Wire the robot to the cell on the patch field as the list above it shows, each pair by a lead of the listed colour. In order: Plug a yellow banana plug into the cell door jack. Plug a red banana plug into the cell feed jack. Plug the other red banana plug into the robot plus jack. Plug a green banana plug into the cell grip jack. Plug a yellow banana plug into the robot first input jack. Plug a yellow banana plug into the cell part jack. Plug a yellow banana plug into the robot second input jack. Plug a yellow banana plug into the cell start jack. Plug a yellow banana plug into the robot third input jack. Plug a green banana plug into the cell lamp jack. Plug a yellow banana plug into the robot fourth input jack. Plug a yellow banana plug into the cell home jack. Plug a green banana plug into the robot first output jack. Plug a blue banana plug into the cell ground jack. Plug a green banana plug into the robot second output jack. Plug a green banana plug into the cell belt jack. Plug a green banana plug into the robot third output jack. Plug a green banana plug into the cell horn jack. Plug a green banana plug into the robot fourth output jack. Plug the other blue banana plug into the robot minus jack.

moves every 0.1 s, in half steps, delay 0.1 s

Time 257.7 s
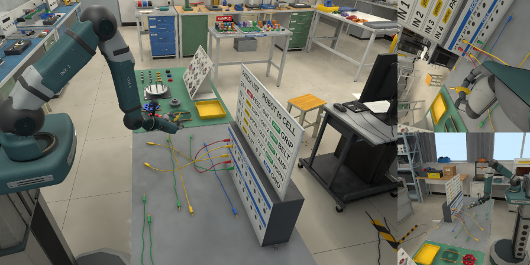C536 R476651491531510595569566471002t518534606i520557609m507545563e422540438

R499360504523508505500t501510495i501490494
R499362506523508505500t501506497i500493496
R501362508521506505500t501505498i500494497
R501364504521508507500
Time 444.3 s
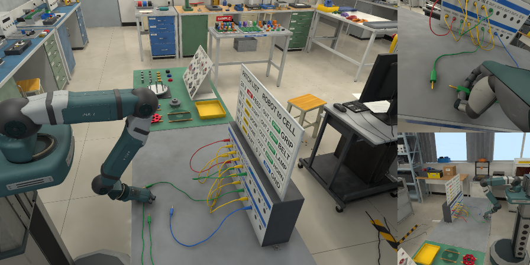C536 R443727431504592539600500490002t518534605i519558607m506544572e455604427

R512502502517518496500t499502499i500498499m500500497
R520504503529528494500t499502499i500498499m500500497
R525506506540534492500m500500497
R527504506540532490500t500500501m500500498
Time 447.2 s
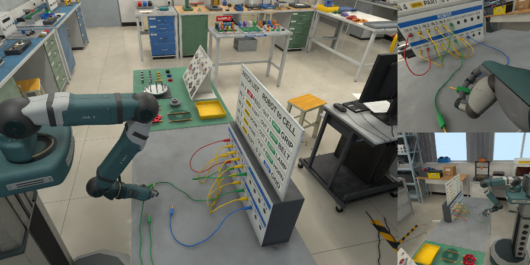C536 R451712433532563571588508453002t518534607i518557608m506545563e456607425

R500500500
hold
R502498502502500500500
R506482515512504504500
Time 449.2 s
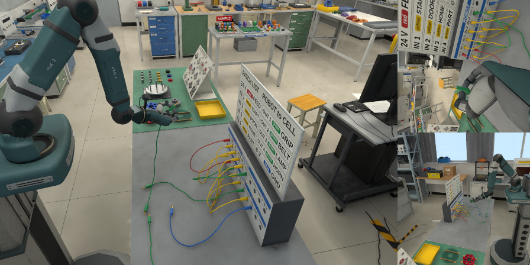C536 R474634486541490591562576481002t518534607i518557608m506545563e415533431

R528422571514496504500
R529440567
R529452561504496501500
R536460542500498500500
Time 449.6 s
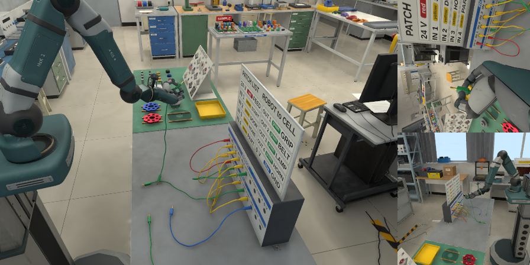C536 R480619500539483590560579488002t518534607i518557608m506545563e410529429

R543466512500504500500
R544482462500510500500
R541502417500516500500
R538514394500520500500
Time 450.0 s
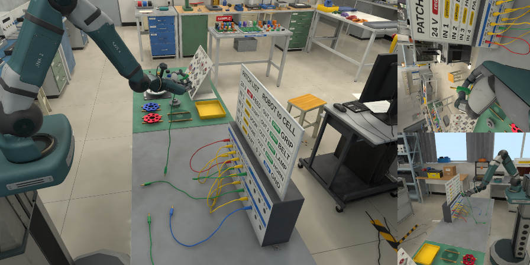C536 R489614499543483589560579486002t518534607i518557608m506545563e411528425

R536518392500520500500
R534518396500520500500
R534520396500520500500
R534520396500522500500
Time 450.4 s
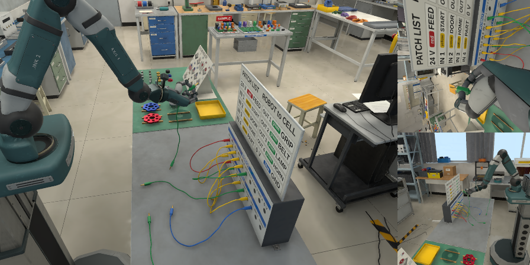C536 R496617478555483582557579477002t518534607i518557608m506545563e414527420

R534520394500522500500
R532518393500522500500
R532518393500522500500
R534526396497522504500
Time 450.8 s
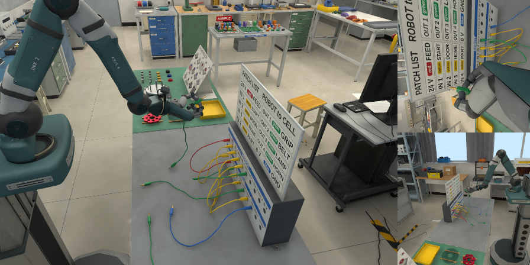C536 R502621457567483573553579469002t518534607i518557608m506545563e419528414

R535542398495522509500
R535566402489520519500
R532588408484518524500
R529600411484514528500
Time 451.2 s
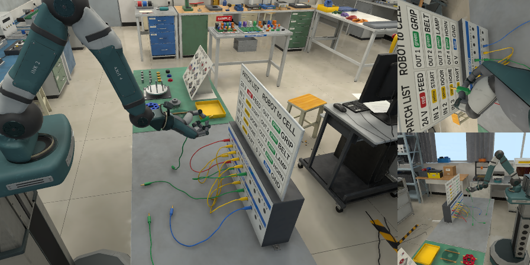C536 R509632437577493563541581458002t518534607i518557608m506545563e426532409

R531604414481512530500
R533606424476506529500
R536608437470496528500
R538610451464484525500
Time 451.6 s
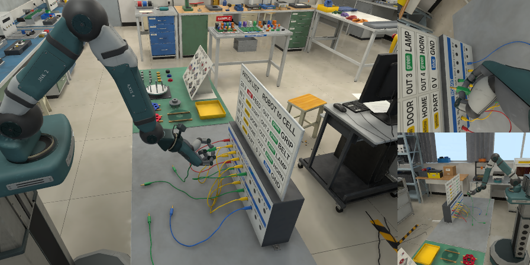C536 R516654421580518558523579444002t518534607i518557608m506545563e438542405

R540608461461476520500
R550602477463472517500
R560590491472474514500
R569568500482482510500
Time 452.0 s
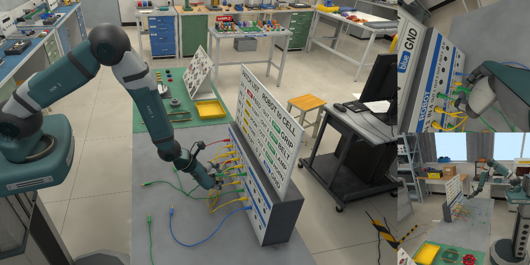C536 R524677416566543562524566428002t518534607i518557608m506545563e450557403

R570544506491490507500
R561524509
R546514507
R526508502500500500500
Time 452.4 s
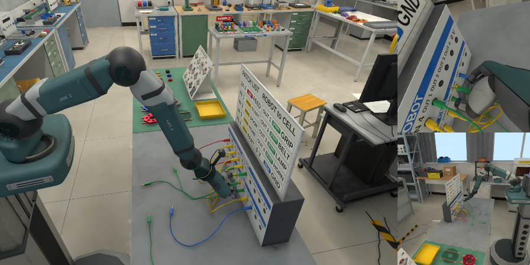C536 R537686418560550563526562426002t518534607i518557608m506545563e454567403

R512504500
R504500499
hold
hold
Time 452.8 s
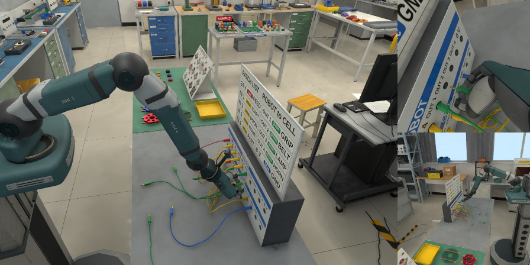C536 R540687418560550563526562426002t518534607i518557608m506545563e455568403

R504500501502504500500t501513493i502488494
R508500503506506501500t501515492i503487493
R511500506i503487492
R512498504504504499500
R510500501i503486492
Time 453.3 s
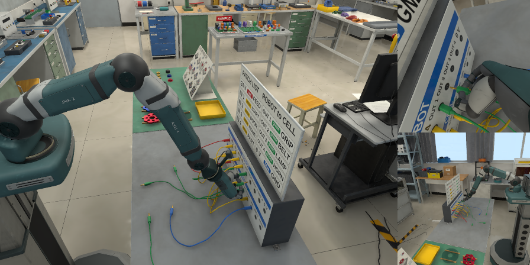C536 R542687419561548562523564427002t518534607i518557608m506545563e455569404

R508502503
R506504503
R506504503
R506506503
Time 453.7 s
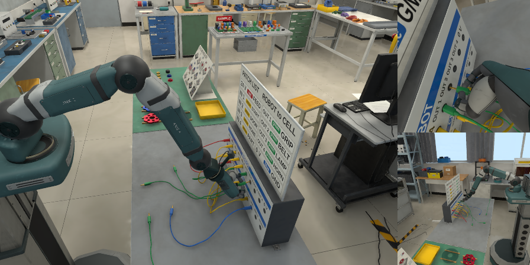C536 R543687419562547562523565428002t518534607i518557608m506545563e456571404

R506504503500498502500
R504500503499498510500
R502494500498500516500
R502490500497500522500
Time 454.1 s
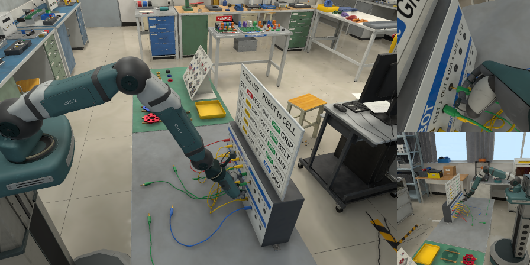C536 R544688420560550562521565427002t518534607i518557608m506545563e456571404

R502490500497500524500
R504492501497500522500
R506492501498500516500
R504496501499500510500
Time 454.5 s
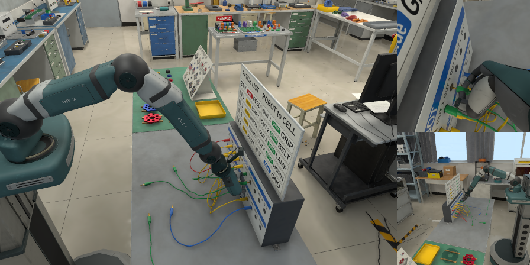C536 R544686420551560562511567426002t518534607i518557608m506545563e455569404

hold
hold
hold
R508498501t502517490i503485490
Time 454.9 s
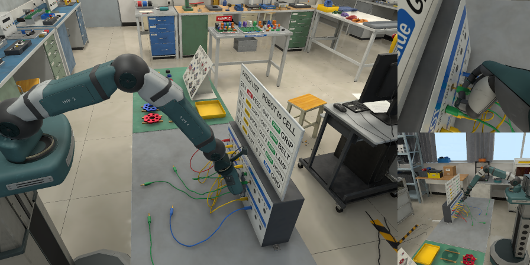C536 R544686420550561561509567426002t518534607i518557608m506545563e455570404

R514498502i503484490
R518496505500498498500t502517489
R516496504i503484489
R515494506
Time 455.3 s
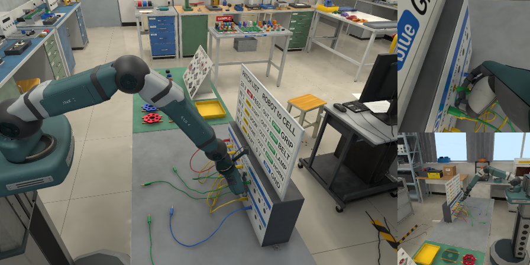C536 R546686420549561561509567426001t518535606i520558608m506545563e456571404

R517492507
R518492505
R518492503
R518494501
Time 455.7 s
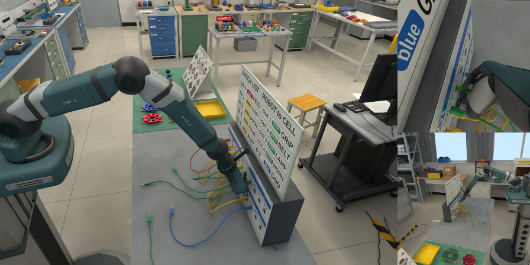C536 R547686420549562562509567426001t516536606i518559608m506545563e456571404

R518498503t505516491
hold
R514496504
hold
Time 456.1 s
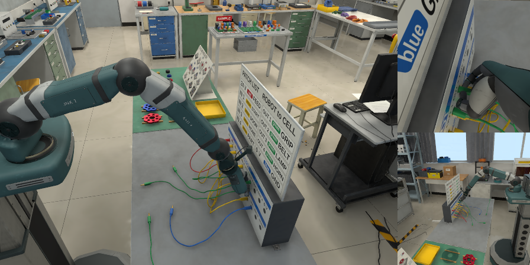C536 R548686420549561562509567426001t516536606i518559608m506545563e456572404

R514494504
R508496501
R500498498
hold
hold
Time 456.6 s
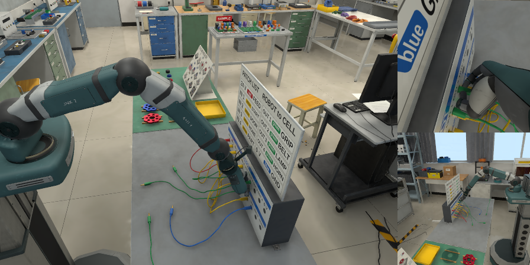C536 R548686420550561562510567426001t516535606i518558608m506545563e456572404

Rt504512494i503486492
Rt501504498i501495498
Rt500499500i500501500
Rt500496501i500503500
Rt500494502i499506500
Rt500491500i499510499m500499505
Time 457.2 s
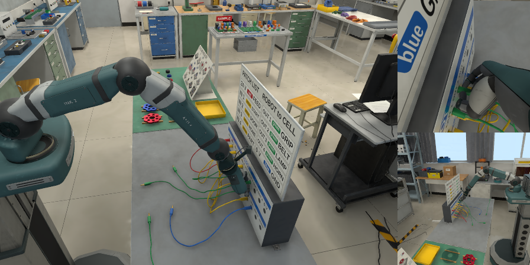C536 R548686420550561562510566426004t516533607i518560609m506545563e456572404

Rt501494499i499508499m500500506
Rt501497499i500504499m500500506
R496498497500500500500m500500506
R485486494500500498500i500499500m500499505
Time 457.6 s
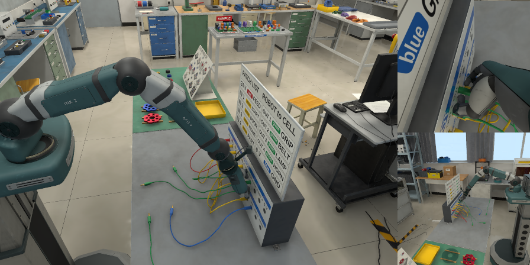C536 R548686420550561562510566426015t517526606i517569608m506544569e456572404

R468472487501500494500
R444464484497496492500m500500502
R423462487493488491500
R401468500487476494500
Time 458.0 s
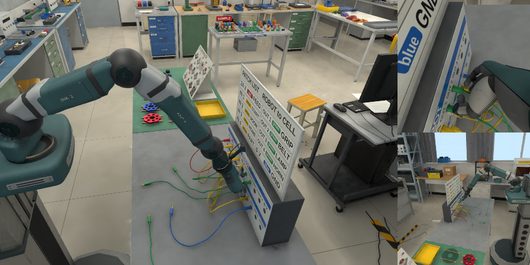C536 R540680418551560562514565425014t517526606i517568608m506543574e451560403

R387478514482468495500
R382486521481462495500
R385490526479458495500
R395496537477454495500
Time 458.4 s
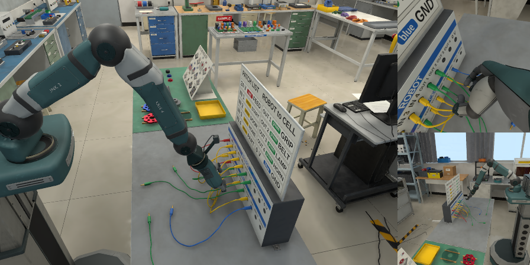C536 R517676420540565565534555424014t517526606i517568608m506544574e443548404

R412500550477452493500
R428504560479450491500
R440506566479450489500
R446506567480450487500
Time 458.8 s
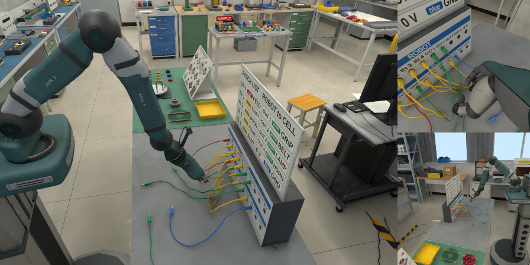C536 R499676429522574564562540433014t517526606i517568608m506544574e440544409

R448506567480450487500
R452506568480450487500
R454508568480450485500
R452514568480450485500
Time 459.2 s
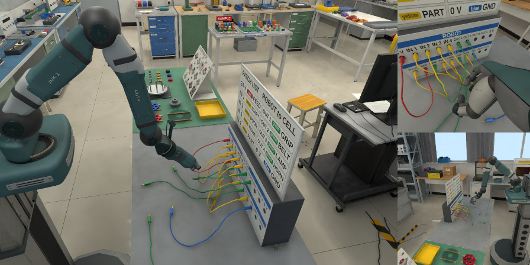C536 R488678441507582557586524454014t517526606i517568608m506544574e438545417

R450520567480452485500
R452542566482452485500
R459564561484456484500
R470584550488464486500
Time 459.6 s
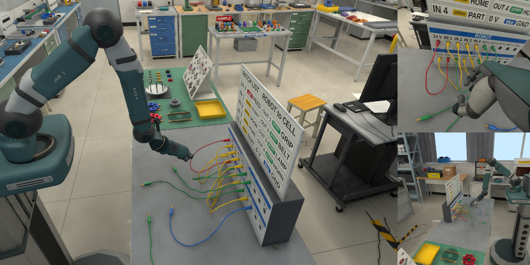C536 R479684453499589546598509484014t517526606i517568608m506544574e439552427

R480594540491474491500
R488598527493482493500
R493592517495488495500
R494574511497492495500
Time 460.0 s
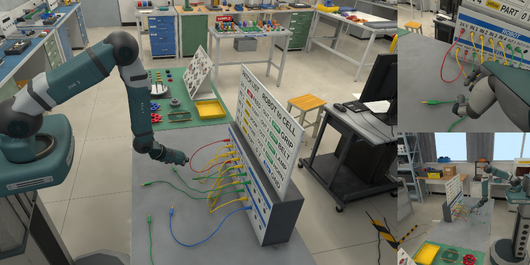C536 R475704460498592539600502502014t517526606i517568608m506544574e446570435

R495552507499494496500
R497528504
R500510500
R500500498500500500500
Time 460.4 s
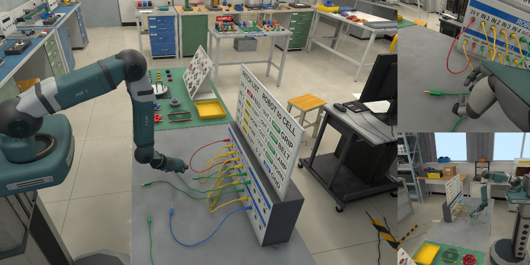C536 R474713462498592538600500505014t517526606i517568608m506544574e447578437

hold
R499500504
R497512522498494500500t500502499i500497499m500500499
R494524540498488500500t500501500i500499500m500500501
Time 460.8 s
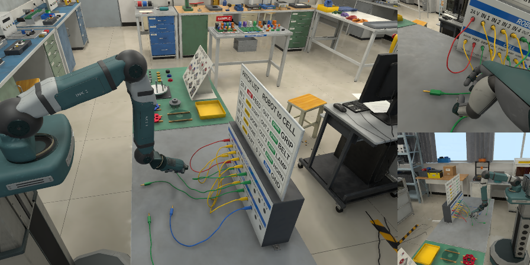C536 R474713462498592538600500506014t517526606i517568608m506544574e447579438

R493536549498486500500t500502499i500498499m500500499
R493540549498488500500t500499500i500500501m500500501
R494538540498490500500t500501500i500498500m500500499
R495532532498492500500t501503499i501496499m500500497
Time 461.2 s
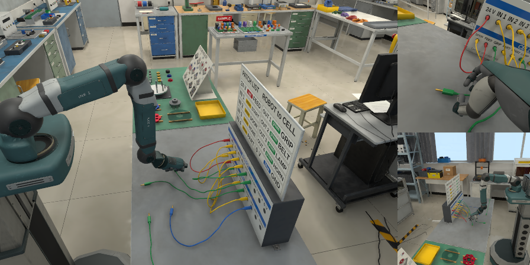C536 R473721472495593536599500515012t517528606i517566608m506543574e445586444

R497528524500494500500t500500501i500499500m500500501
R495526518500496500500i500501500m500500501
R499516510
hold
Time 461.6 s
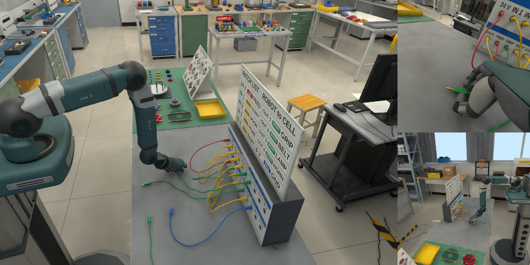C536 R472727476493593535598500519011t517528607i518565607m506543574e444591446

hold
hold
Rt500505500i500495501
hold
Rt501505500
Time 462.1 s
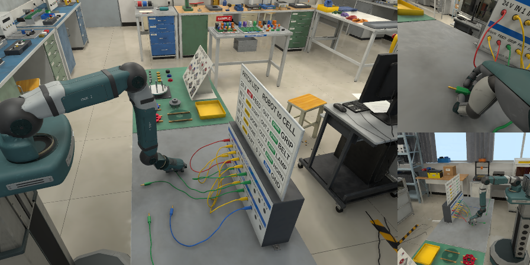C536 R472727476493593535598500519009t517530607i518564608m506543574e444591446

Ri500497500
hold
Rt500498499i500499499
Rt500500499i501497498m500500499
